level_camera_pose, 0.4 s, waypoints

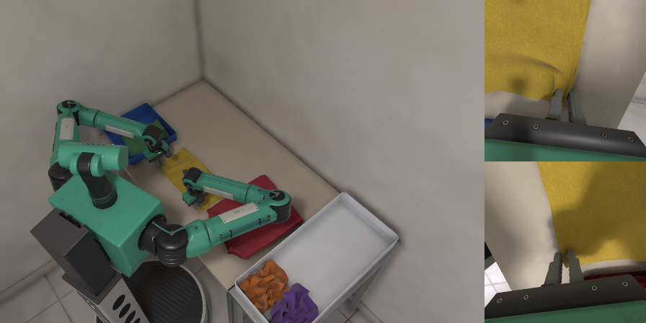R -200 1523 936, 0 100 -1, 77 0 64, 12. L -397 1516 1166, 0 100 0, -76 0 -65, 12. Base. Camera 1543, 0 79 61, 100 0 0
R450881484500600499577500564012 L401879541500600500424500435012 B500500500

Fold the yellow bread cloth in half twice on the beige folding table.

R446878481500600499577500564016 L397877539500600500424500436016
